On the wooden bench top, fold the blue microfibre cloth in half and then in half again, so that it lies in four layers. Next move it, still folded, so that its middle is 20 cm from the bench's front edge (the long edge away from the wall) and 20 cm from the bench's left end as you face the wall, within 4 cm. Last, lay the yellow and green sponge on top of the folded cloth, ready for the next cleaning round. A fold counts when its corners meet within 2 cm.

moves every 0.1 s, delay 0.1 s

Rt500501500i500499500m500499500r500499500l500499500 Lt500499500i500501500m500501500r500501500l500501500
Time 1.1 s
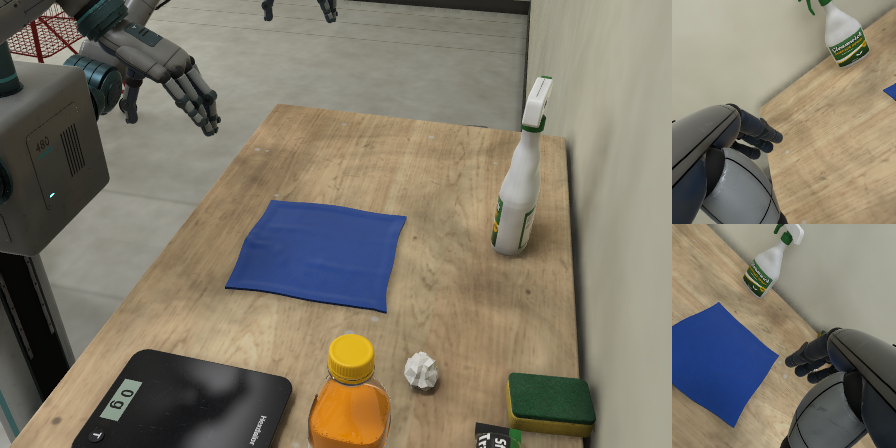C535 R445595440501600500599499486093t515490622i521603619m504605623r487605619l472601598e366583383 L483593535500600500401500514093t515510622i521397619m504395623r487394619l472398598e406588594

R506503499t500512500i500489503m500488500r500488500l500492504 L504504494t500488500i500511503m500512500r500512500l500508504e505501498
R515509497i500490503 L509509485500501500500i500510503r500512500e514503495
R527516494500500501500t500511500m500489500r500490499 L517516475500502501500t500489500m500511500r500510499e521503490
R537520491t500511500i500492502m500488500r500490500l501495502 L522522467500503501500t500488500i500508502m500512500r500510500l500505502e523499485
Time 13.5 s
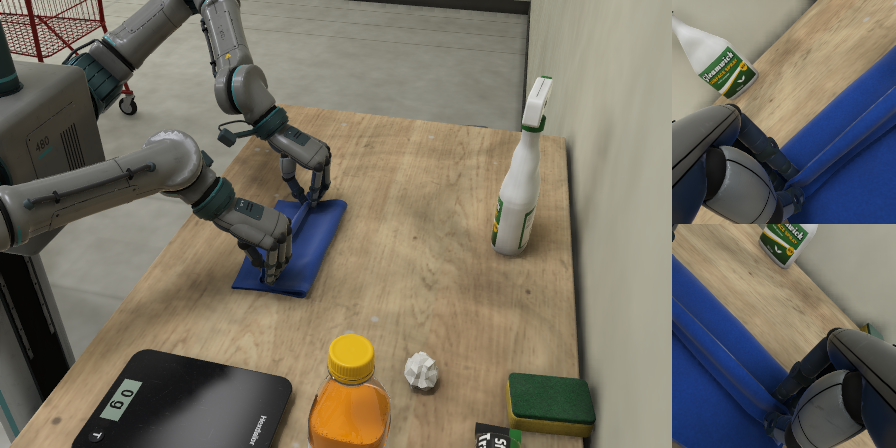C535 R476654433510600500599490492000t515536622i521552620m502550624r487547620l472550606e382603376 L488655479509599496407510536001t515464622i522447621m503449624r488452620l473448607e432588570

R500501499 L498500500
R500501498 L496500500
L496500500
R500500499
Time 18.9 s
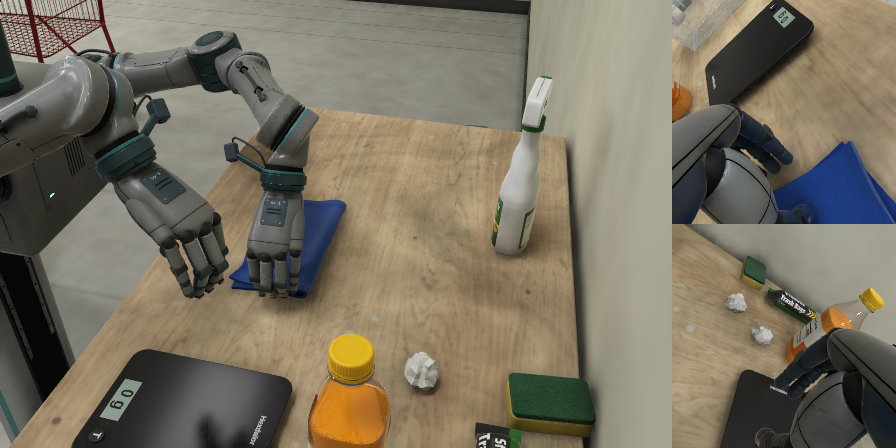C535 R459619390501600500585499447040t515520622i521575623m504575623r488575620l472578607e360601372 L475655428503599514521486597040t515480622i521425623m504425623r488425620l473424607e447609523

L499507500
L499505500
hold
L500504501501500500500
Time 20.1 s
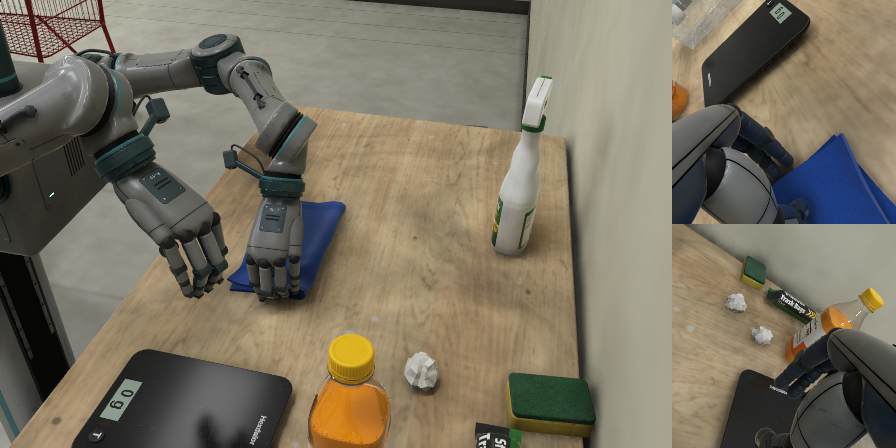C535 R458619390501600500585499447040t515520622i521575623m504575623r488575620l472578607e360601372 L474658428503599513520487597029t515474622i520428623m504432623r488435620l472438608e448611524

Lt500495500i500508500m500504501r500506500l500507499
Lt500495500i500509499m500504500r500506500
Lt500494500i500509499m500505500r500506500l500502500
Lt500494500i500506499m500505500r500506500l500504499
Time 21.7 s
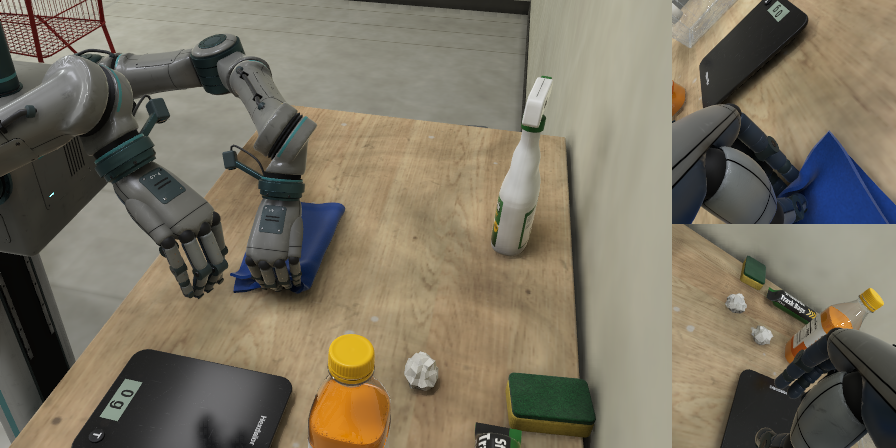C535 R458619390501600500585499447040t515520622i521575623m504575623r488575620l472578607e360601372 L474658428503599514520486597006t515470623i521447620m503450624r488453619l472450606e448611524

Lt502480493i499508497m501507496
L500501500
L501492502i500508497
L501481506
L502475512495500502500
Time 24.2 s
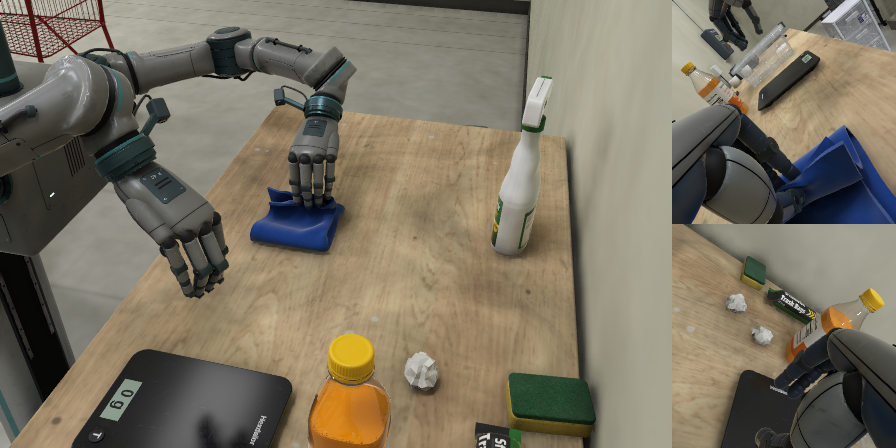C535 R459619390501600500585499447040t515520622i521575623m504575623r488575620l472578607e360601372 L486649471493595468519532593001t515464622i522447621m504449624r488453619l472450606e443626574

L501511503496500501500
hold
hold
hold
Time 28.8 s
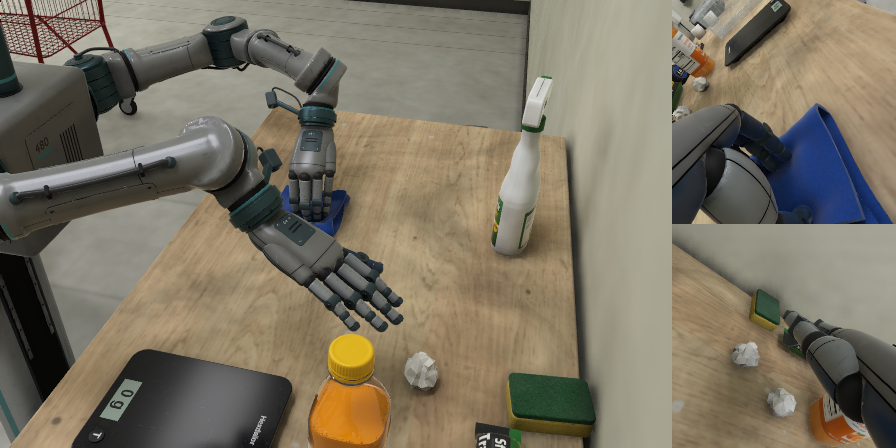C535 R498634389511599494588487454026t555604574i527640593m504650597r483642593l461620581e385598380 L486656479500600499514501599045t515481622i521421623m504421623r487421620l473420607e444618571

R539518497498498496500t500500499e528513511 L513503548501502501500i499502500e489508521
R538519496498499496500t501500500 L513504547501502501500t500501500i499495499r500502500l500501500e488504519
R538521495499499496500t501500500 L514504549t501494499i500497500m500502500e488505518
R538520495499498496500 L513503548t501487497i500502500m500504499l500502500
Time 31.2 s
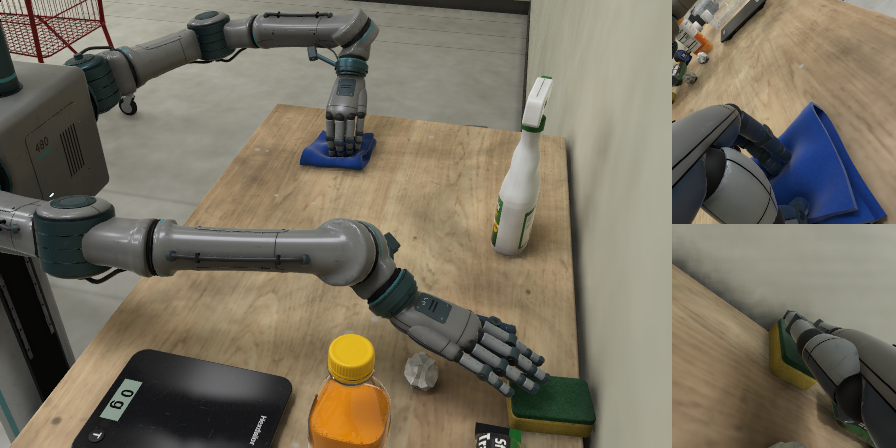C535 R540657383525596489588472461026t555604574i527640593m504650597r483642593l461620581e420620406 L500656531500600499519501598037t515475621i521421623m504425622r487428619l472426607e432621589

R507514497
R507514497
R505510498
R502507500
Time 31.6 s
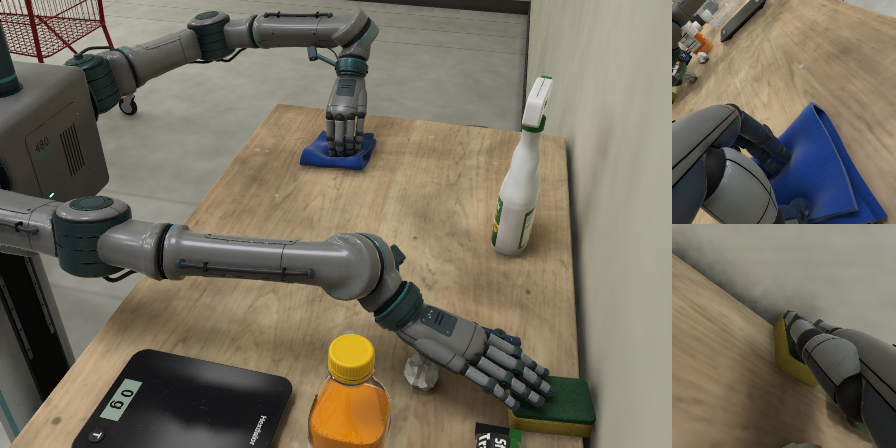C535 R542661382525596489588473461026t555604574i527640593m504650597r483642593l461620581e423624412 L500656531500600499519501598037t515475621i521421623m504425622r487428619l472426607e432621589

R500504500
R500503500
R500503500
R500503501
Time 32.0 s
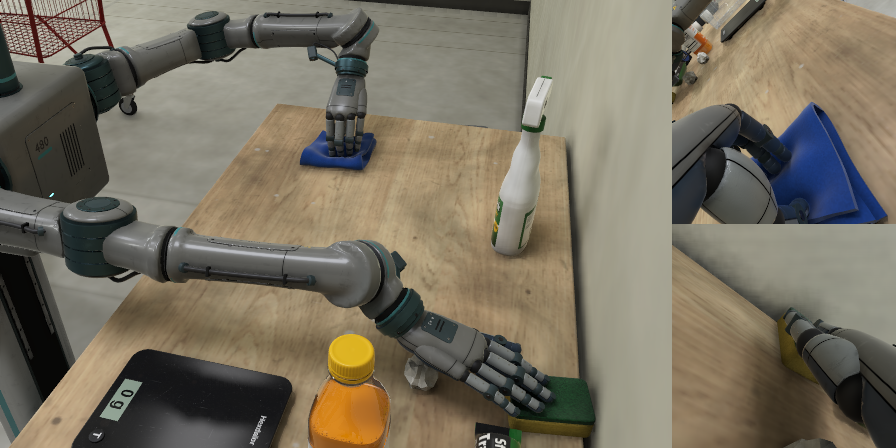C535 R542663381525596489588473461026t555604574i527640593m504650597r483642593l461620581e423625413 L500656531500600499519501598037t515475622i521421623m504425622r487428619l472426607e432621589

R500502500
hold
hold
hold
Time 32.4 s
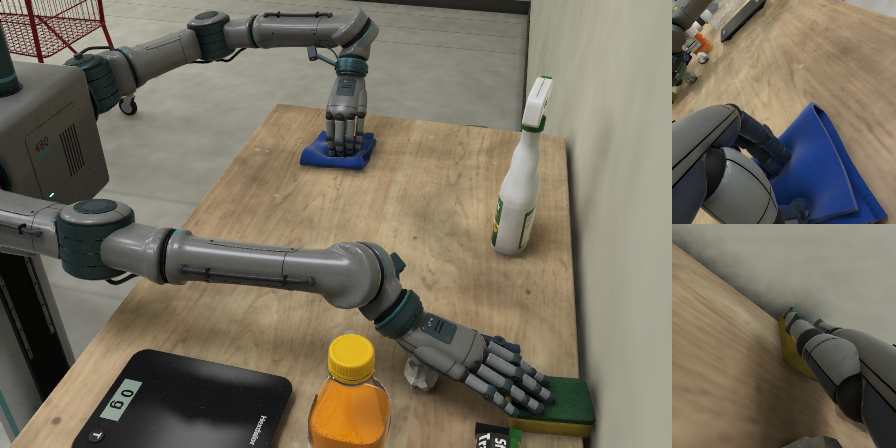C535 R542664382525596489588472461026t555604574i527640592m504650596r483642593l461620581e423625412 L500656531500600499519501598037t515475622i521420623m504425622r487428619l472426607e432621589

R500503501
R500505502
R499504506m500499502
R497503511501499501500
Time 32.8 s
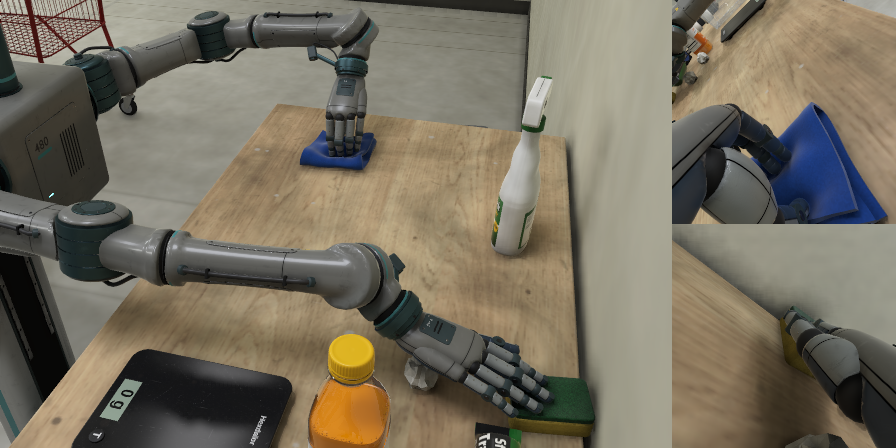C535 R542665382526596488588472461027t555604574i527641592m504651595r483642592l461620581e422625411 L500656531500600499519501598037t515475622i521420623m504425622r487428619l472426607e432621589

R495502519501498501500i500499501r500499501
R493502527500497501500
R489502535500496501500m501497503r500499501
R485502540501496501500r500498501
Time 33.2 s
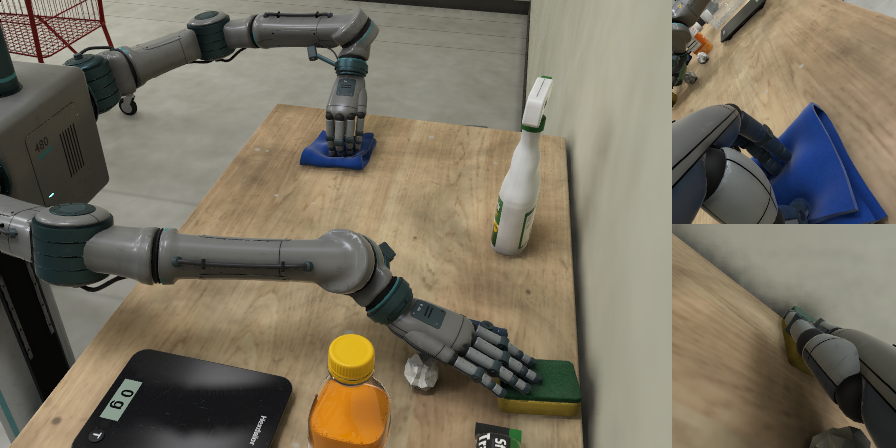C535 R539665391526596489589472463027t555604574i526641591m504651596r482643591l461620581e419621404 L500656531500600499519501598037t515475622i521421623m504425622r487428619l472426607e432621589

R482502541501496501500i501499502r500498502
R479503542500496502500
R475503541500495502500r501498502
R472502540501494502500m502497503
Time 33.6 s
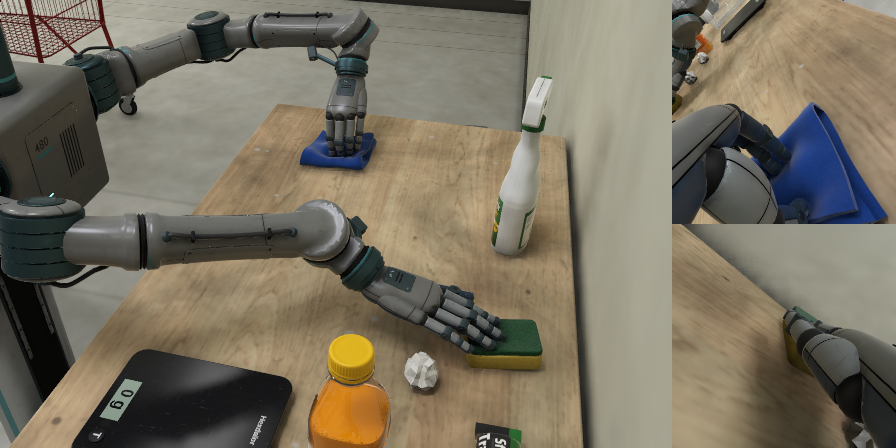C535 R531665408527596490590471468027t555604574i526641592m504650596r482642592l461620581e413614397 L500656531500600499519501598037t515475622i521421623m504425622r487428619l472426607e432621589

R469502537501495502500i501499501e487491487
R468503535500496502500i501499500r501498503
R467503535500495502500r501497504
R466502534500495502500r501498503
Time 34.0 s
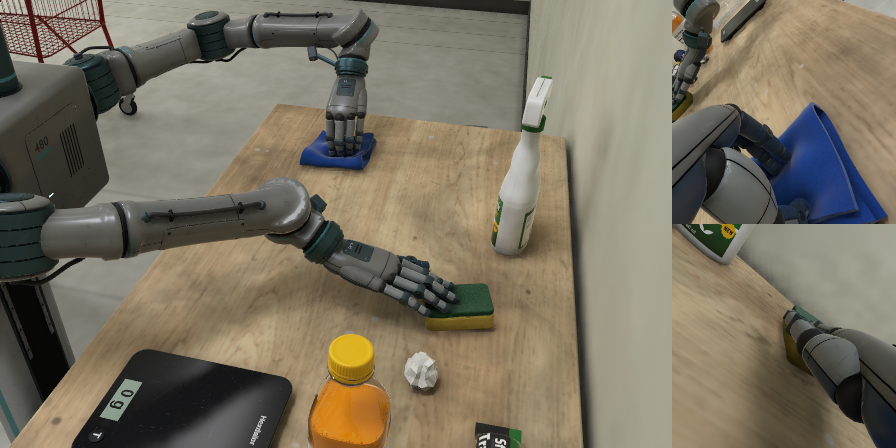C535 R518664424528596492592471474026t555604574i527641592m504650596r483641592l461620581e408609392 L500656531500600499519501598037t515475622i521421623m504425622r487428619l472426607e432621589

R466502532500496502500i500499500m501498504r500499502
R466503533501496502500
R466503533500496502500i500498501e494494497
R468502531500496502500i500498502e496495499
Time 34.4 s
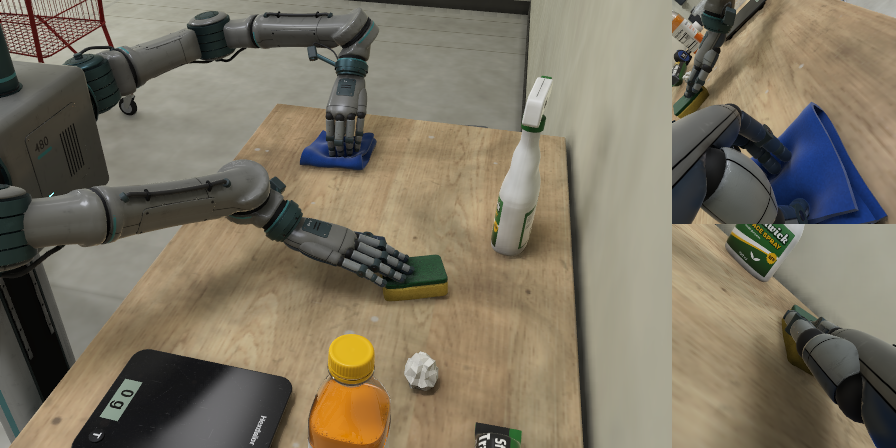C535 R503664439528596494594471480027t555604574i527641591m505650597r482642592l461620581e403605389 L500656531500600499519501598037t515475622i521421623m504425622r487428619l472426607e432621589

R473502527500496502500i500497503m501499502e498496500
R478502522500497502500i500497503
R483503517500498502500i500497503m501499501
R488503512i500497503
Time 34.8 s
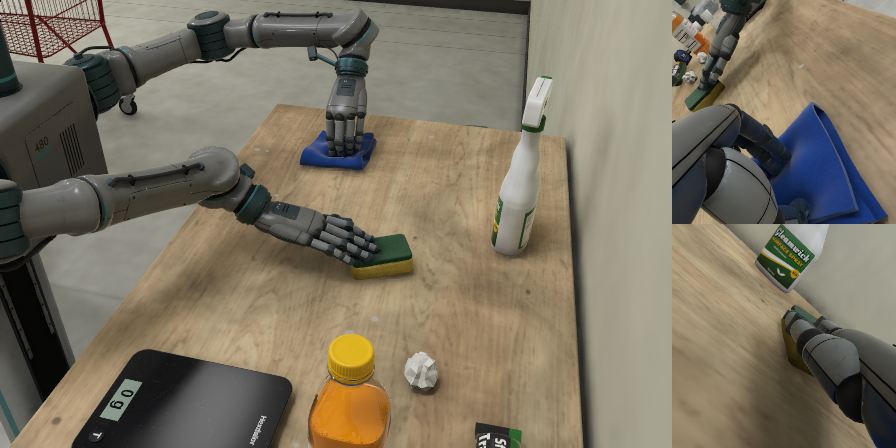C535 R492664449528596495594471484026t555604574i527639592m504650597r482642593l461620581e402603389 L500656531500600499519501598037t515475622i521421623m504425622r487428619l472426607e432621589

R494503507i500498503
R499502503500499502500i500498503m501498501
R500502502m501498501r501498502
Ri501499502r501497502
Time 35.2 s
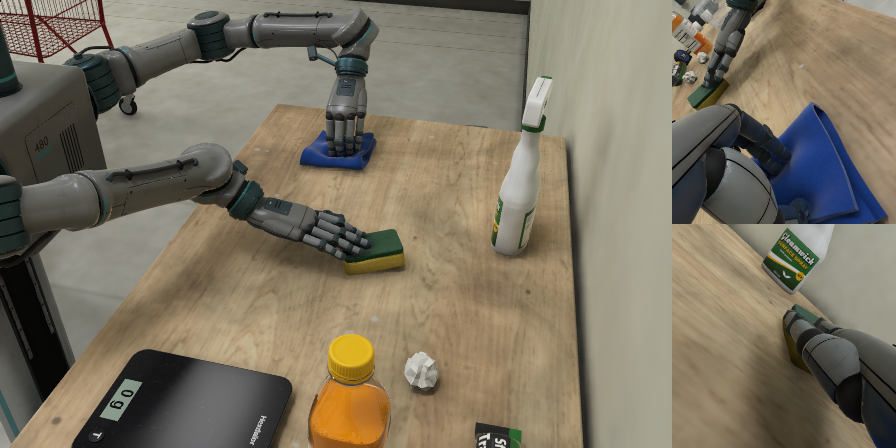C535 R490664451528596496595472484026t555604574i526639593m504651596r482642592l461620581e402602390 L500656531500600499519501598037t515475622i521421623m504425622r487428619l472426607e432621589

Rm501496503
R501503501i501500501
Rm501496505r501497503
Rm501497504r500498503
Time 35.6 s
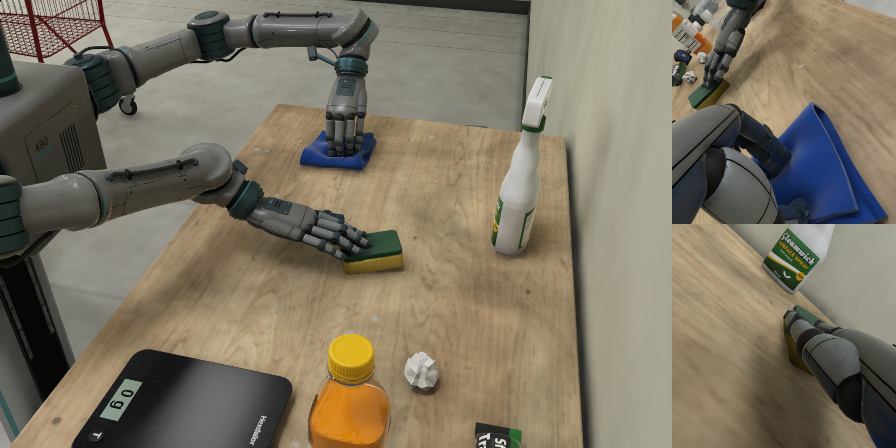C535 R490664452528596496595472484026t555604574i527640593m504650596r483641592l461620581e402602390 L500656531500600499519501598037t515475622i521421623m504425622r487428619l472426607e432621589

R501501501i501500500 L501502501
R501492501m501496504 L501493501501499501500t500508502i500495500m500495502r500494502l500494499e502501498
R500480500r501498503 L501482499501497501500t500522502i501485498m500482502r500483502l500485497
R495469492500501502500i500501499m501497504r501500501 L502473488501494500500t500528500i501479496m500474500r500471500l500481495
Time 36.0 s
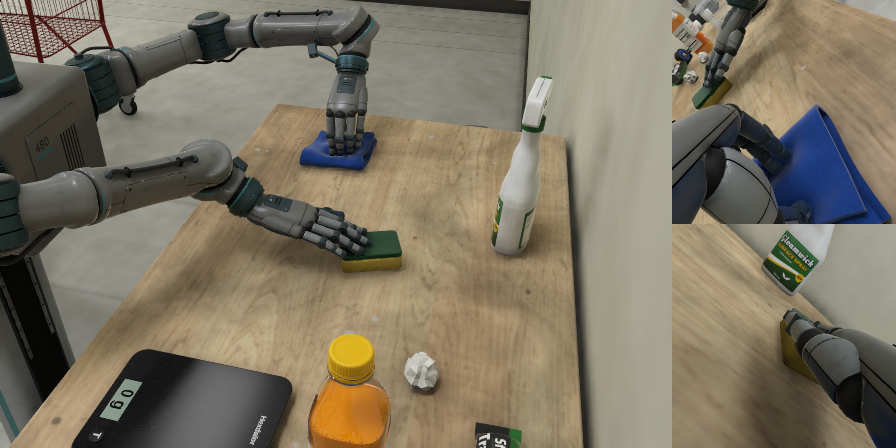C535 R490662452527596496595472484025t555604574i528640592m505647599r482639595l461620581e402601390 L500653531499600500517500598045t515480623i521417623m504422624r487424620l472422607e432621589

R489463481500503502500m500501500r500502498 L503468474501493499500t500525499i500483497m500478499r500478499l500481493
R482466470500506502500i499501499m499502499 L505476461500494500500i500491498l500487494
R478475462501508503500m499504496 L507488453500494500500t500506499r500494499l499493496
R477480460501509504500e466501479 L508495450500494500500
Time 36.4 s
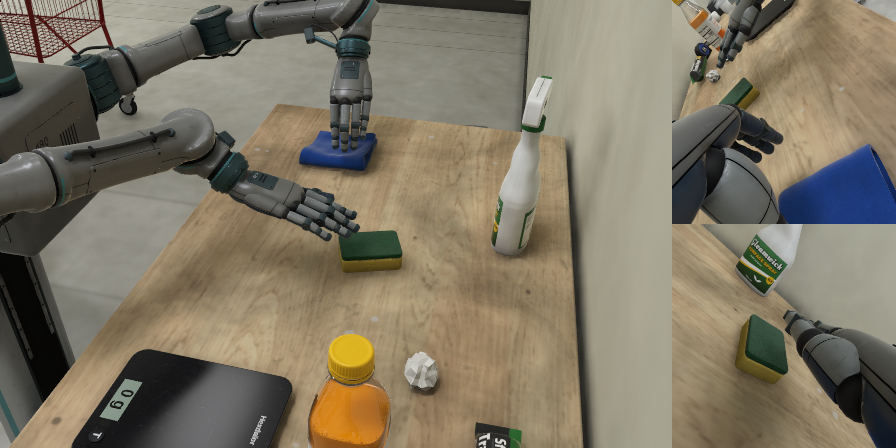C535 R483648442525597494594475478026t555604574i527641591m505648599r483641593l461620581e393596386 L502643518499600501508499600093t515508623i521398619m504397623r487399620l472400600e436616584

R476481459500509504500e466504480 L508496449500495499500
R475481459500509503500 L507495450500495499500
R475481459500509503500 L507495450499495499500e515497470
R476481460500508503500 L508496451499495499500
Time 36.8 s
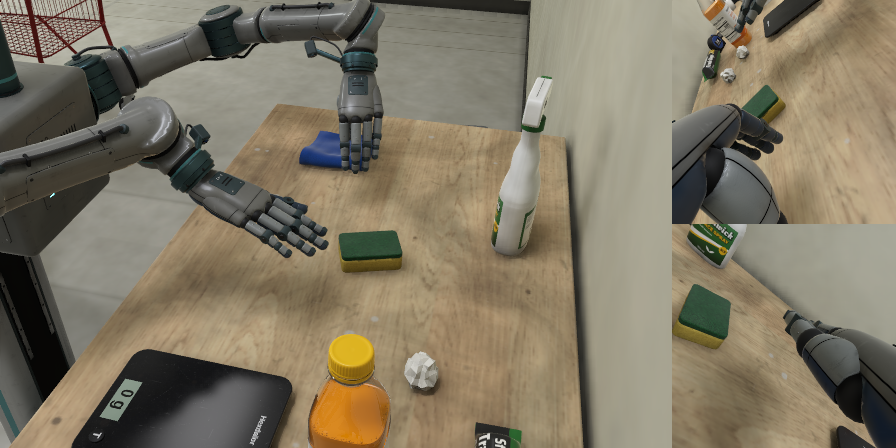C535 R472639424519598493591479465027t555604574i527641591m504650597r483641593l461620581e377597377 L505640496499600501500499600093t515509622i521397619m504396623r487396620l471399599e442613572

R478482462500508503500 L508497450500495500500
R483487470500506503500 L507497450500494499500
R488491478500505502500 L507499450500494499500
R493494488 L508504451499495499500
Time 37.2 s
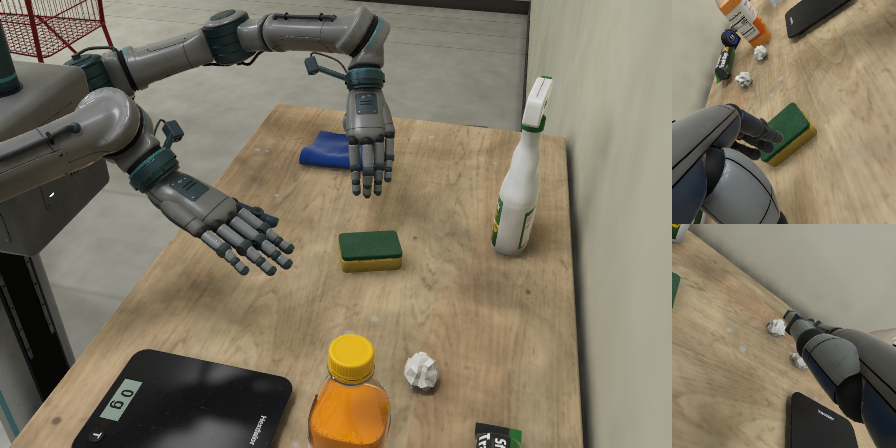C535 R463632410515599492588483456027t555604574i527641591m504650597r483641593l461620581e364600372 L508639474499600501492499600093t515509622i521397619m504396623r487396620l471399599e447610556

L508511452499496499500e505505459
L507516455500496499500
L507519459500496499500
L505516468500497499500
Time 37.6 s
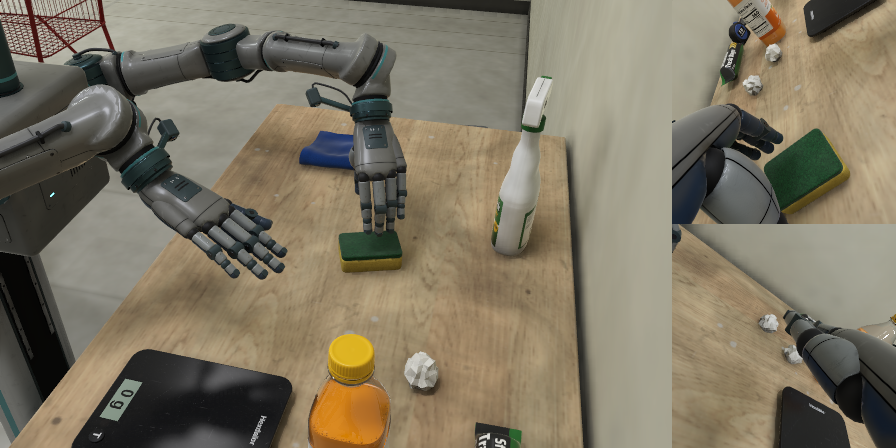C535 R462631408514599492587483454027t555604574i527641591m504650597r483641593l461620581e362601372 L511644453499600501485499599093t515509622i521397619m504396623r487396620l471399599e449611537

L503511477499498499500
L502506489
L501503497500499500500
hold
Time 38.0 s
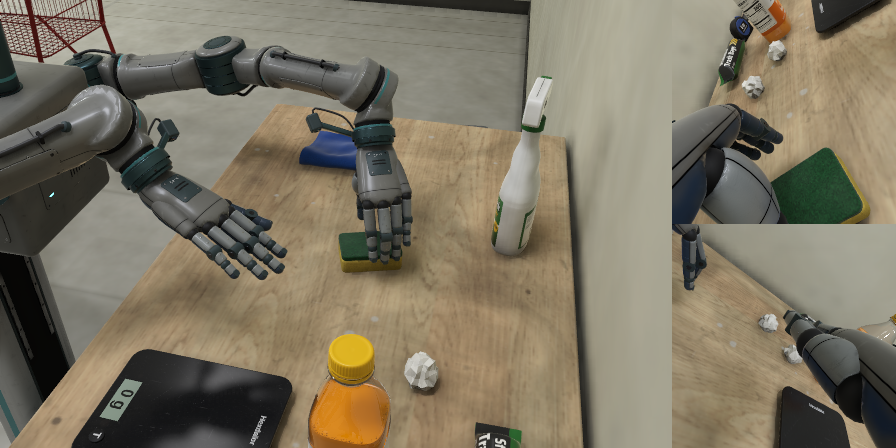C535 R462631408514599492587483454027t555604574i527641591m504650597r483641593l461620581e362601372 L512648445499600501483499598093t515509622i521397619m504396623r487396620l471399599e449613527

hold
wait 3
R500500499
hold
hold
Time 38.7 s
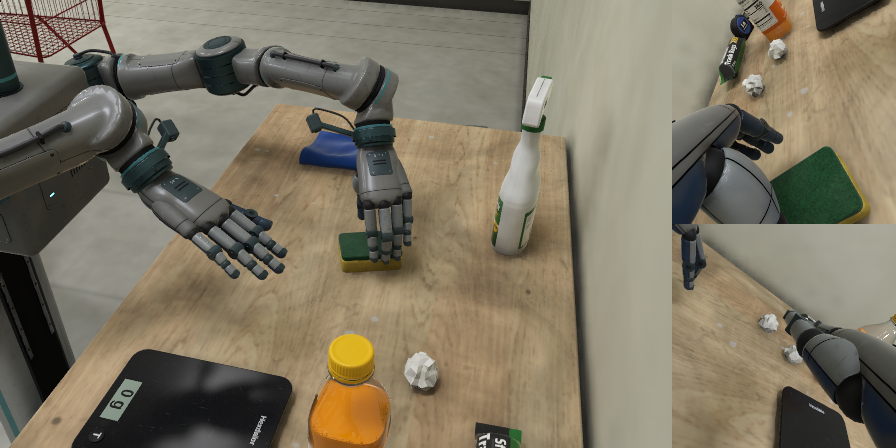C535 R462631408514599492587483454027t555604574i527641591m504650597r483641593l461620581e362601372 L512648445499600501482499598093t515509622i521397619m504396623r487396620l471399599e449613526

hold
L500509500499503500500t500490500i500510503m500509500r500511500l501508504
L499518500499505499500t500488500i500511503m500511500r500512500l501509504
R500500500 L499520500500505499500t500489500i500511503m500510500r500510499l500509504
L500517501500504500500t500489500i500512502m500510500r500510499l500508503
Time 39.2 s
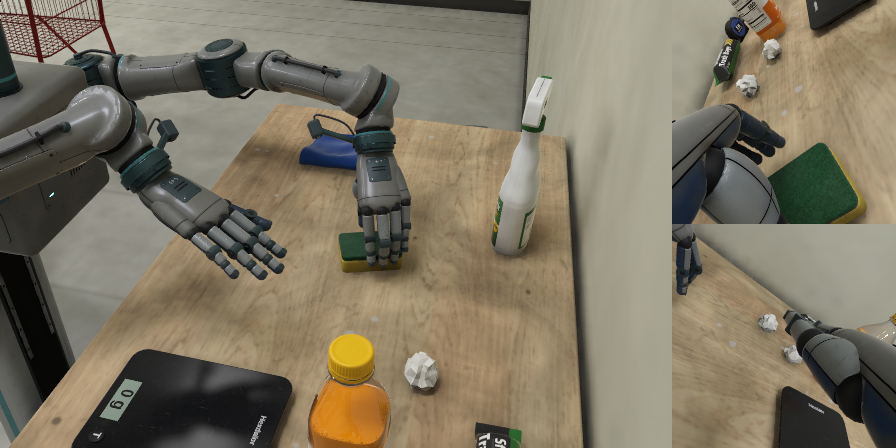C535 R462631407515599492587483454027t555604574i527641591m504650597r483641593l461620581e362601372 L512652445500600500486500599081t515501622i521405622m504404623r487405620l472405602e449615527

L500510500t500489500i500512501m500511500r500511500
L500503500t500491500i500504500m500511500r500506500l500506502
Lt500493500i500501500m500505500r500505500l500506502
L500501500t500494500i500502500m500503500l500501500
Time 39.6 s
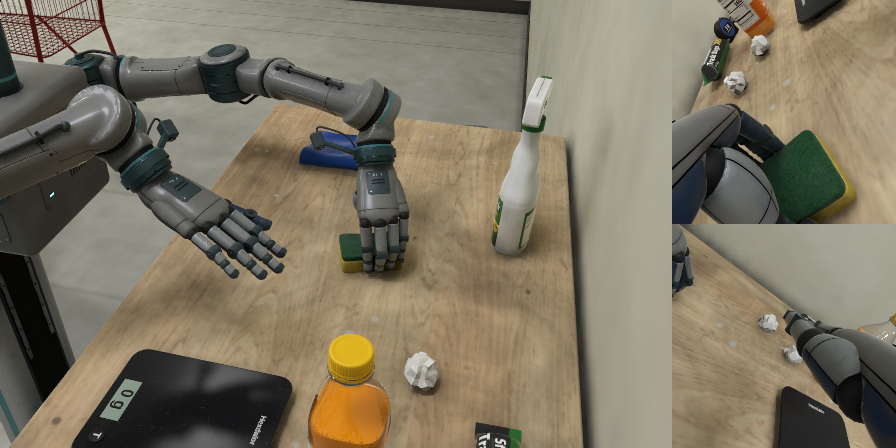C535 R462631408515599492587483454027t555604574i527641591m504650597r483641593l461620581e362601372 L512657445500600500490500599059t515491622i521417623m504417623r487416619l472414605e450617527

Lt500499500i500503500l500502501
Lt500497500
Lt500495500i500502500
Lt500493499i500501500m500503499r500506500l500505501
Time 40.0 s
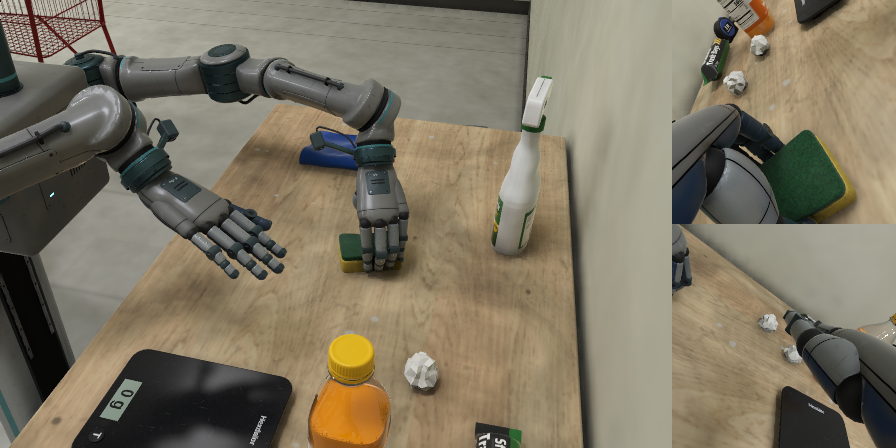C535 R462631407515599492587483454027t555604574i527641591m504650597r483641593l461620581e362601372 L512657445500600500489500599057t515490622i521418623m504418624r487418619l472418606e450617527

Lt501487498i500504500m500505499
L500501500t501482497i500507500m500507499
hold
Lt500486498i500507500m500505499r500504500l500502500
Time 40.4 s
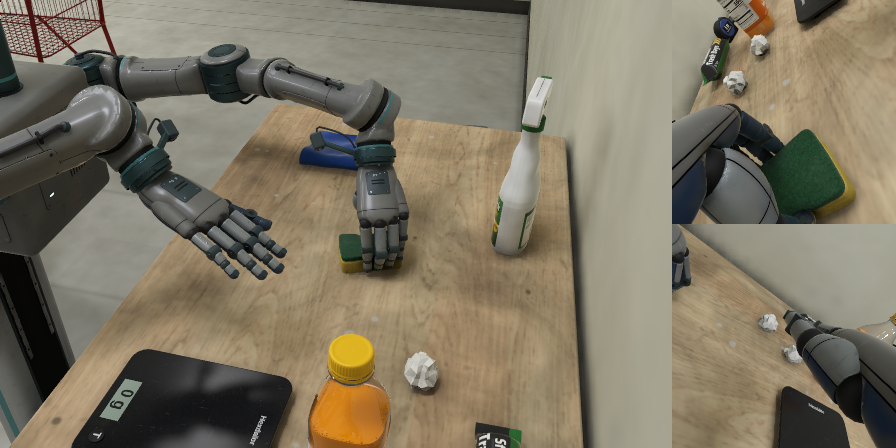C535 R462631407515599492587483454027t555604574i527641591m504650597r483641593l461620581e362601372 L512657445500600500489500599046t516482621i521421623m504422623r487421619l472422607e450617527

Lt500490498r500504500
L500499500t500493499i500503499r500505500l500502500
L500490501i500503500m500505500r500506500l500504501
L499478504t499495500
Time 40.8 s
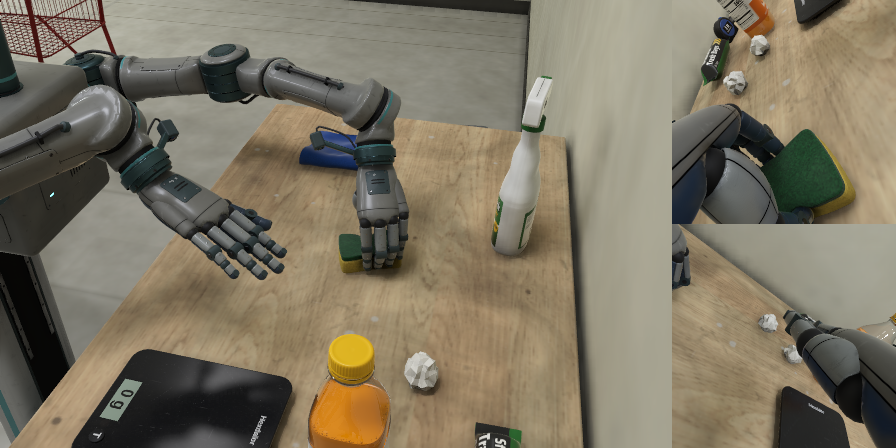C535 R462631407514599492587483454027t555604574i527641591m504650597r483641593l461620581e362601372 L512656445500600500490500599044t516482621i521422623m504423623r487424620l472424607e450617527

L498465510t499496500i500502500m500503500e499488505
L498460518t499497500r501504499
L496470530500503500500m500503500r501504499l500502500
L494482542500506500500
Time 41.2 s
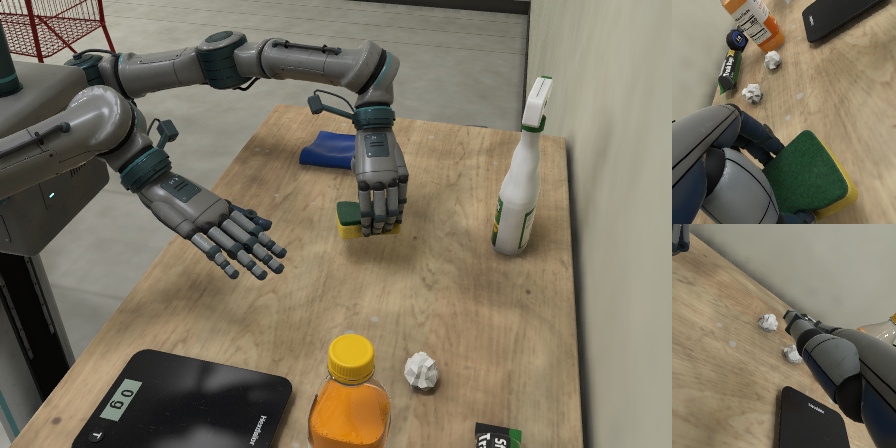C535 R462631407515599492587483454027t555604574i527641591m504650597r483641593l461620581e362602372 L511642451500600500490500600047t516485622i521422623m504425623r487426620l472427608e449612530

L494491549500507500500t499495499
L494497551500507501500i500501500m500502499
L493499551500507501500e496507541
L493500551500507501500r500503500e494509539
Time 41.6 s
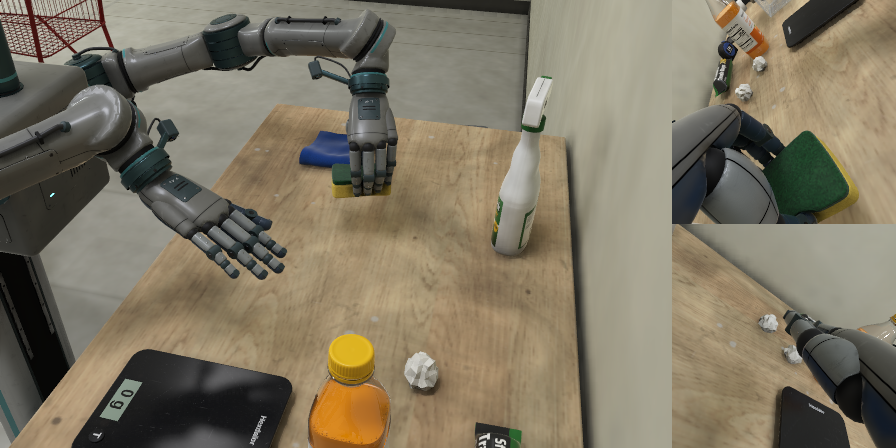C535 R462631408515599492587483454027t555604574i527641591m504650597r483641593l461620581e362602372 L508638472501600500500500600048t516486622i521422623m504425623r488427619l472428608e449610549

L493501551500507501500e492507536
L493500551500507501500e491506533
L493500551501507501500t499495500
L493500550501506501500
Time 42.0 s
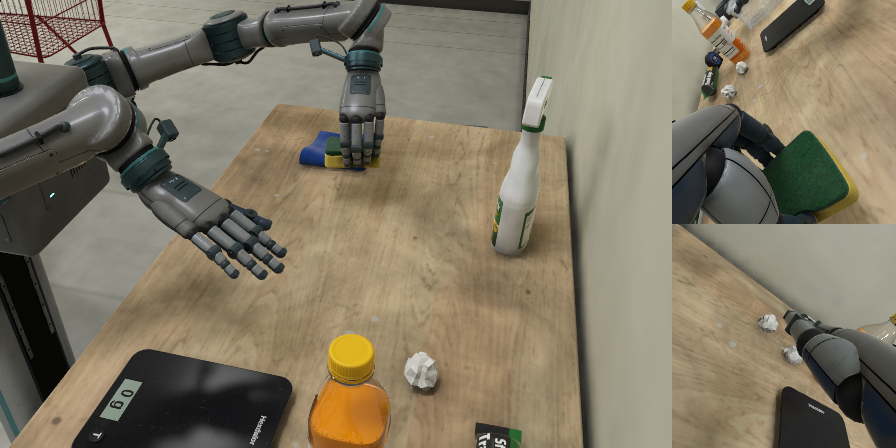C535 R462631407515599492587483454027t555604574i527641591m504650597r483641593l461620581e362602372 L506638495501600499510501599048t516486622i521422623m504425623r487427620l472428608e445613565

L493500550500506501500
L493501550500507501500t499494499
L494504551501508501500
L494508548501508501500e490508517
